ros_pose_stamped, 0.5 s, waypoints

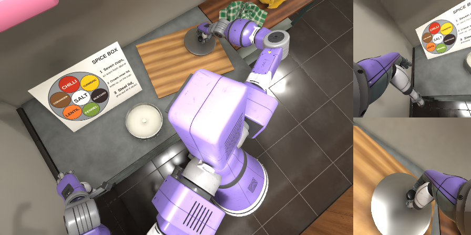R 421 -603 40, 0 0 -100, 91 -42 0, 12, tips 15 28 124, 15 65 125, 7 43 71, -10 40 62. L 391 317 325, 0 0 -100, -100 0 0, 96, tips 15 12 123, 21 -106 124, 4 -106 125, -13 -107 122. Base. Camera 180 131 1060, 9 -24 -97, -84 -54 5
right_pose: {position: {x: 0.4210, y: -0.6034, z: 0.0403}, orientation: {x: 0.842, y: 0.540, z: 0.000, w: 0.001}}
right_gripper: {position: 0.0118}
right_thumb: {thumb_x: 0.0152, thumb_y: 0.0276, thumb_z: 0.1244}
right_index: {index_x: 0.0154, index_y: 0.0654, index_z: 0.1252}
right_middle: {middle_x: 0.0067, middle_y: 0.0434, middle_z: 0.0705}
right_ring: {ring_x: -0.0101, ring_y: 0.0402, ring_z: 0.0622}
left_pose: {position: {x: 0.3911, y: 0.3169, z: 0.3251}, orientation: {x: 0.707, y: -0.707, z: 0.000, w: 0.000}}
left_gripper: {position: 0.0960}
left_thumb: {thumb_x: 0.0150, thumb_y: 0.0120, thumb_z: 0.1231}
left_index: {index_x: 0.0211, index_y: -0.1057, index_z: 0.1242}
left_middle: {middle_x: 0.0040, middle_y: -0.1062, middle_z: 0.1253}
left_ring: {ring_x: -0.0126, ring_y: -0.1069, ring_z: 0.1215}
base: {forward: 0.0000, left: 0.0000, turn_left: 0.000}

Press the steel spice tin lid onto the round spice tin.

right_pose: {position: {x: 0.4210, y: -0.6034, z: 0.0457}, orientation: {x: 0.842, y: 0.540, z: 0.000, w: 0.001}}
right_gripper: {position: 0.0000}
right_thumb: {thumb_x: 0.0162, thumb_y: 0.0422, thumb_z: 0.1206}
right_index: {index_x: 0.0172, index_y: 0.0520, index_z: 0.1214}
right_middle: {middle_x: 0.0068, middle_y: 0.0434, middle_z: 0.0651}
right_ring: {ring_x: -0.0100, ring_y: 0.0407, ring_z: 0.0579}
left_pose: {position: {x: 0.3911, y: 0.3170, z: 0.3251}, orientation: {x: 0.707, y: -0.707, z: 0.000, w: 0.000}}
